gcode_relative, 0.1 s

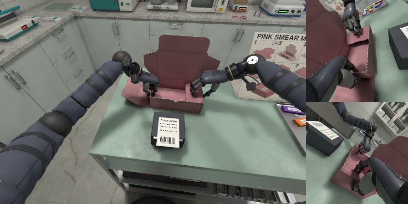R 561 -209 938, 5 26 -97, 15 95 26, 35, tips 15 22 124, 24 72 125, 6 74 126, -10 40 66, -21 39 59. L 583 6 905, -10 -4 -99, -37 93 0, 0, tips 11 -40 123, 17 -48 124, 6 -45 63, -10 -43 55, -22 -42 51. Base. Head 0 49. Camera 123 0 1382, 66 0 -75, 0 -100 0

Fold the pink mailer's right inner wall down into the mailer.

T1 G91 G1 X0.3 Y0.0 Z-2.5 A-1.9 B0.3 C0.0 S31.2
T1 M100 (thumb) -0.1 2.9 0.0
T1 M100 (index) 0.0 -1.6 0.1
T1 M100 (middle) -0.7 -2.8 -0.8
